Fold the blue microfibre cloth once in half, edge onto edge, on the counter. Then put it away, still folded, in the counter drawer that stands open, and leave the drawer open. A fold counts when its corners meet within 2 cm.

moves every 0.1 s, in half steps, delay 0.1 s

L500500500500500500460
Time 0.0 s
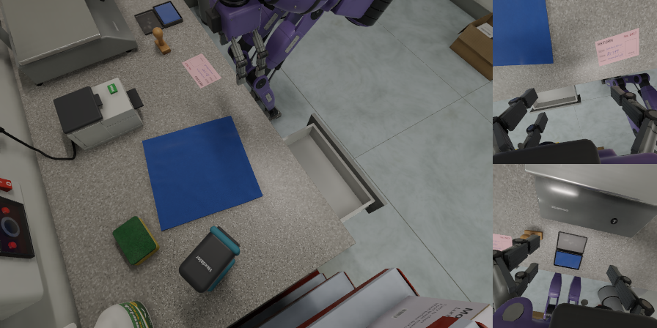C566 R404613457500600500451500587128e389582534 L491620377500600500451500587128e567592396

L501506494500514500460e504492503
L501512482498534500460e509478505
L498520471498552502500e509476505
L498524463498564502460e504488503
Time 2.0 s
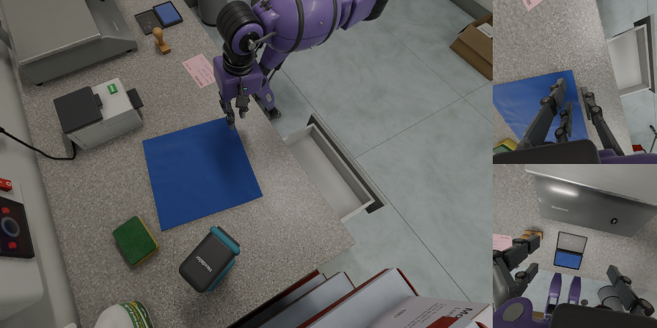C566 R404613457500600500451500587128e389582534 L490638350493600498594507533026e565588395

L499538494e500494500
L497550491500502500500
L495548491
L495534495
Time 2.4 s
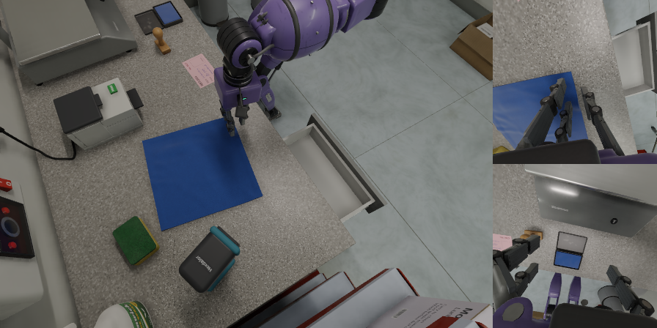C566 R404613457500600500451500587128e389582534 L489648348493600498594507532026e564587395

L498520500
L502510502
L502506500500500500494
L502506500
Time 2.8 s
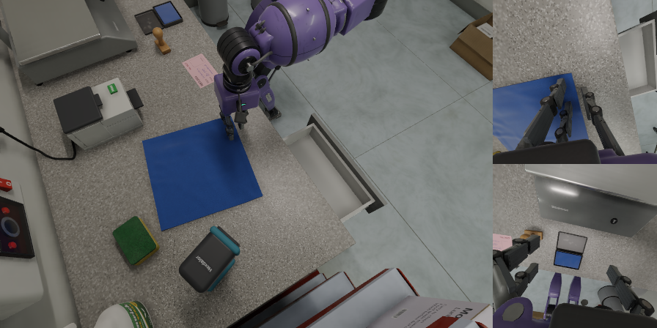C566 R404613457500600500451500587128e389582534 L489650348493600497594508532026e564587395

L499506504500500498487
hold
L502506500500500500482
L502508498
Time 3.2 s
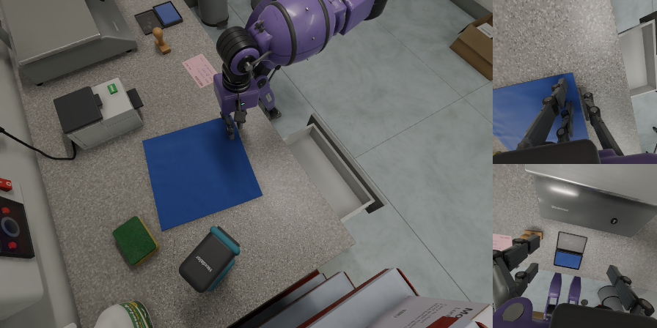C566 R404613457500600500451500587128e389582534 L489650349493600497594508532008e565588395

L502506500
L502506500502500498495
L502508500
hold
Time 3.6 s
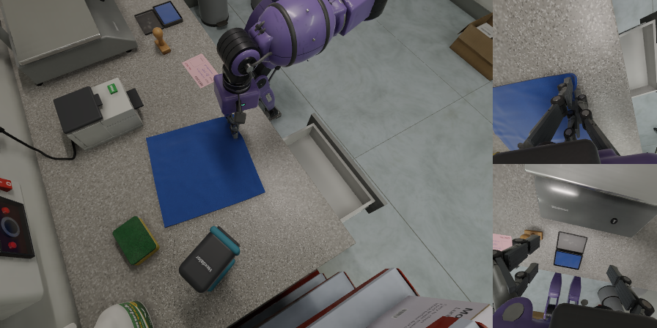C566 R404613457500600500451500587128e389582534 L489651348493600498594508532000e564587395

hold
L498496498504502486500
L494486497508502475500
L493478495508500475500e400352505
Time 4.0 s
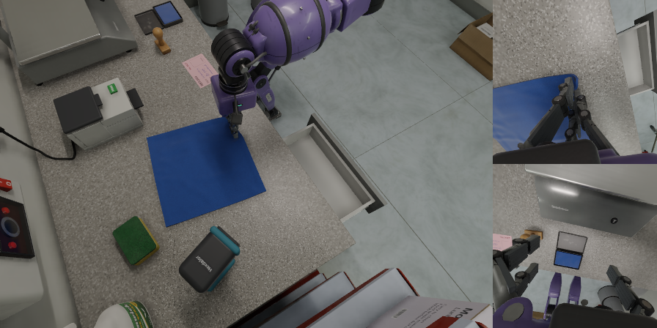C566 R405613457500600500451500587128e389582534 L488650348502600501595498531000e556577394

L495472493505498481500e392360518
L493476495505498483500e398408519
L487476494507500481500
L479472493508500473500
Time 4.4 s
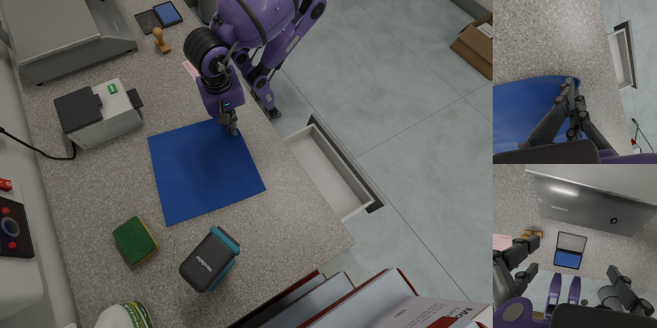C566 R404613457500600500451500587128e389582534 L487644347517598506593482532000e533554397

L469466491509500469500
L461462490508500473500e387522509
L461466490507500479500e408540504
L461472488e435536504
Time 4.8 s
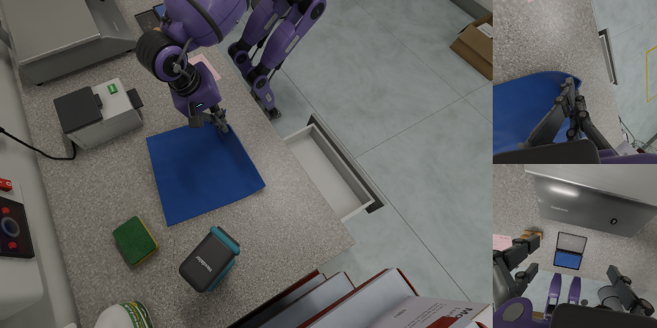C566 R404613457500600500451500587128e389582534 L479636345537592513587461530000e508558399

L458474485e455532505
L456474485497502504500e465528505
L456480485495502507500e471524504
L454488485490500511500e480516501
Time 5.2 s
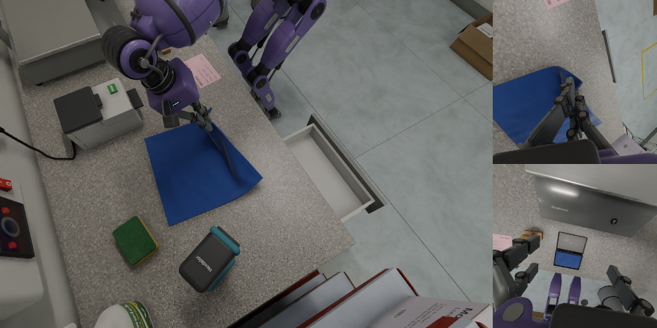C566 R404613457500600500451500587128e389582534 L469631342535593511588463530000e499565400

L452494484488500514500e486504502
L450498484488500514500e485504504
L446500484487500516500e490506502
L446506482487502518500e496504499
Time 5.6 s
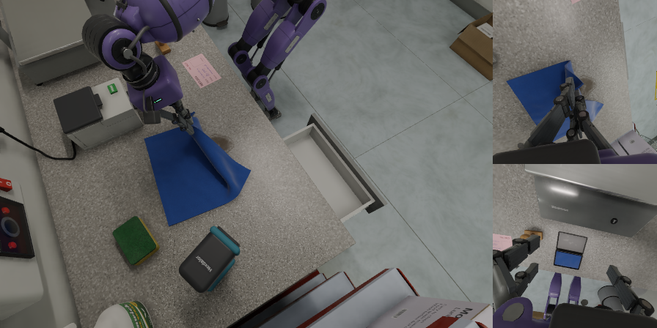C566 R404612457500600500451500587128e389582534 L457630338524597503591476532000e496566401

L450514482487502518500e501506496
L452516483487502520500
L456516483489502521500
L464512486491502517500
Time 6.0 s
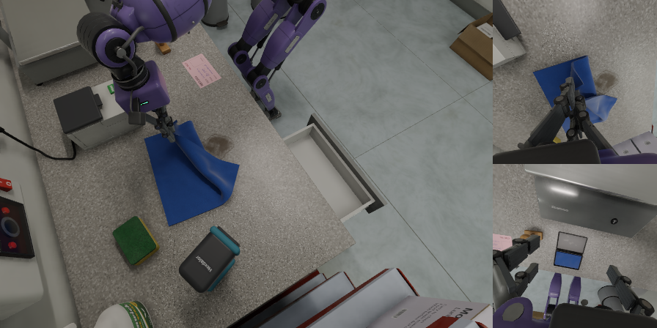C566 R404613457500600500451500587128e389582534 L447633334511599494594492533000e497567400

L475510490492502513500
L489506494
hold
hold
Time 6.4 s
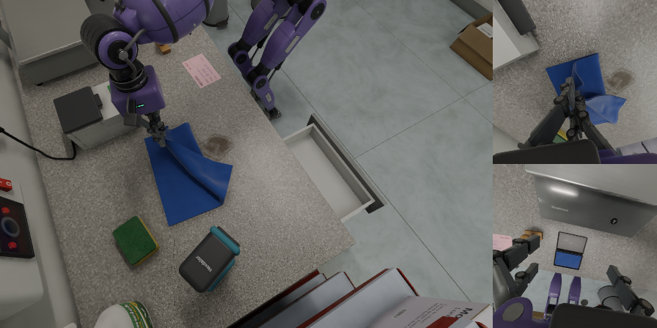C566 R404613457500600500451500587128e389582534 L444635333505599490595498532000e498567400

L498500502
hold
L500500500
hold
L498504500501498504500
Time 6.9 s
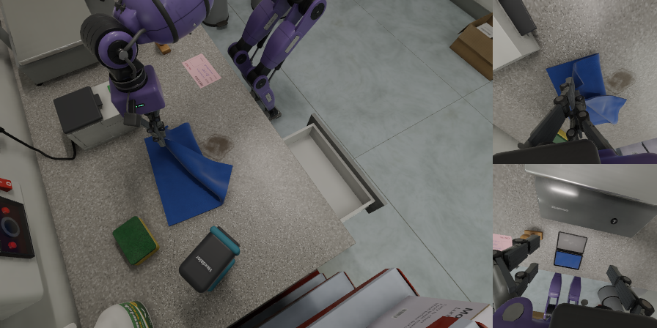C566 R404613457500600500451500587128e389582534 L443635333505599490595499532000e498566400

L488512500504496515500
L478520499507496523500
L474526496504496525500
L470530495503496521500
